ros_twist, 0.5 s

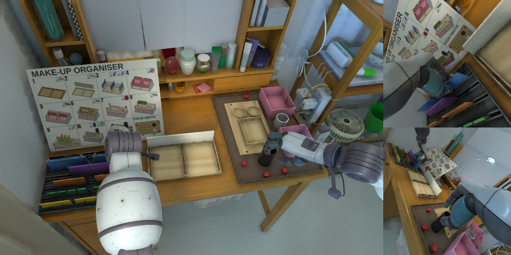R 526 -11 875, 39 7 -92, 79 48 38, 30, tips 21 32 153, 30 83 155, 6 83 154. L 762 474 810, 10 37 -93, -97 23 -1, 3, tips 22 -44 154, 30 -68 156, 5 -68 155. Base. Camera 223 442 1605, 55 -26 -79, -39 -92 4

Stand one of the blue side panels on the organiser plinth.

right_twist: {linear: {x: 0.000, y: 0.000, z: 0.000}, angular: {x: 0.00, y: 0.00, z: 0.00}}
right_gripper: {position: 0.030}
right_thumb: {thumb_x: 0.000, thumb_y: 0.000, thumb_z: 0.000}
right_index: {index_x: 0.000, index_y: 0.000, index_z: 0.000}
right_middle: {middle_x: 0.000, middle_y: 0.000, middle_z: 0.000}
left_twist: {linear: {x: -0.003, y: -0.012, z: 0.027}, angular: {x: 0.00, y: 0.00, z: -0.04}}
left_gripper: {position: 0.000}
left_thumb: {thumb_x: 0.002, thumb_y: -0.017, thumb_z: -0.006}
left_index: {index_x: -0.002, index_y: 0.008, index_z: -0.005}
left_middle: {middle_x: 0.002, middle_y: -0.001, middle_z: -0.003}
cmd_vel: {linear: {x: 0.000, y: 0.000}, angular: {z: 0.000}}
